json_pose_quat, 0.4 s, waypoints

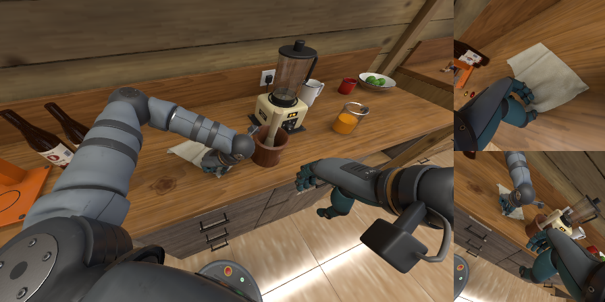R 319 -72 186, 0 0 -100, 71 71 0, 44, tips 15 18 124, 21 76 125, 4 76 125, -12 77 122, -27 79 109. L 391 193 17, -1 -6 -100, -16 -99 6, 20, tips 15 -30 124, 24 -67 124, 6 -63 125, -10 -40 66, -21 -39 59. Camera 125 33 490, 59 28 -76, 43 -90 0
{"right": {"position": [0.319, -0.072, 0.186], "rotation": [0.000, 0.382, 0.924, 0.000], "gripper": 0.044, "thumb": [0.015, 0.018, 0.124], "index": [0.021, 0.076, 0.125], "middle": [0.004, 0.076, 0.125], "ring": [-0.012, 0.077, 0.122], "little": [-0.027, 0.079, 0.109]}, "left": {"position": [0.391, 0.193, 0.017], "rotation": [0.032, 0.996, -0.080, -0.004], "gripper": 0.020, "thumb": [0.015, -0.030, 0.124], "index": [0.024, -0.067, 0.124], "middle": [0.006, -0.063, 0.125], "ring": [-0.010, -0.040, 0.066], "little": [-0.021, -0.039, 0.059]}}

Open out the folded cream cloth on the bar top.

{"right": {"thumb": [0.015, 0.017, 0.124], "index": [0.021, 0.076, 0.126], "middle": [0.004, 0.077, 0.125]}, "left": {"position": [0.392, 0.193, 0.018], "gripper": 0.019, "index": [0.024, -0.063, 0.125], "ring": [-0.010, -0.040, 0.065]}}
